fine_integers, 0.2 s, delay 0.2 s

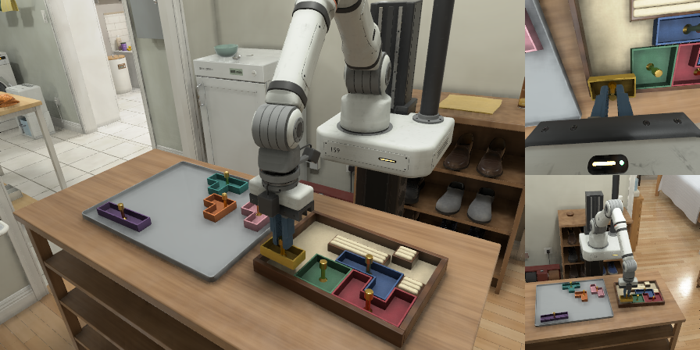R 645 78 942, 0 0 -100, 8 100 0, 12. Base. Camera 1131 409 1378, -71 -54 -45, -58 81 -6
64453,7774,94221,-1331,-31386,30,1233,0,0,0

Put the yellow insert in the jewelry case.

64344,7711,93392,-1332,-31406,14,648,0,0,0
